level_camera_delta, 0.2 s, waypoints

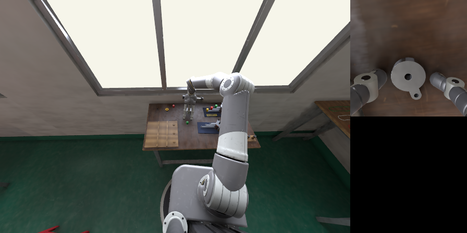R 126 812 685, 0 100 0, -17 0 -99, 61, tips 0 -43 176, 30 122 159, 0 41 178, -30 125 157. Base. Camera 1596, 0 81 59, 100 0 0

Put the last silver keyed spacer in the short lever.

R500500500500500500486t500508500i500503498m500496500r500501500 B500500500
